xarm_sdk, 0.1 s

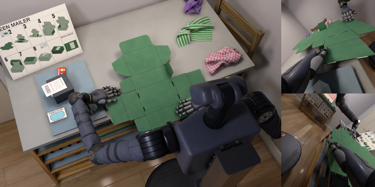R 317 -129 757, 11 9 -99, 8 99 10, 30, tips 56 104 74, 27 144 97, 4 154 101, -18 145 97, -40 123 85. L 519 315 774, -1 -19 -98, -31 93 -17, 30, tips 55 -104 74, 27 -143 97, 4 -154 102, -17 -145 97, -40 -123 85. Base. Camera -342 435 2307, 48 -18 -86, -35 -94 0
right.set_servo_cartesian([316.7, -129.4, 757.5, 174.2, 5.6, 174.8])
right.set_gripper_position(265)
right.move_thumb(55.8, 104.0, 74.2)
right.move_index(27.1, 143.8, 96.5)
right.move_middle(4.3, 154.1, 101.2)
right.move_ring(-17.8, 145.1, 97.2)
right.move_little(-40.1, 123.3, 85.1)
left.set_servo_cartesian([518.9, 314.8, 773.7, -170.1, -4.1, -162.3])
left.set_gripper_position(262)
left.move_thumb(55.4, -103.8, 73.8)
left.move_index(26.7, -143.4, 97.3)
left.move_middle(4.2, -153.5, 101.8)
left.move_ring(-17.1, -145.2, 97.2)
left.move_little(-39.8, -123.0, 85.2)
base.move(0.0, 0.0, 0.0)

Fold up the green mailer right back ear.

right.set_servo_cartesian([316.9, -129.7, 757.2, 174.4, 5.6, 174.8])
right.set_gripper_position(259)
right.move_thumb(55.5, 104.1, 74.2)
right.move_index(27.2, 143.8, 96.5)
right.move_middle(4.3, 153.1, 102.2)
right.move_ring(-17.9, 144.1, 98.2)
right.move_little(-40.1, 123.3, 85.2)
left.set_servo_cartesian([521.0, 292.4, 773.5, -170.1, -4.1, -162.3])
left.move_thumb(55.8, -103.8, 74.5)
left.move_index(26.6, -143.4, 97.3)
left.move_middle(4.2, -153.2, 102.3)
left.move_ring(-17.2, -145.2, 97.2)
left.move_little(-40.3, -122.7, 84.7)
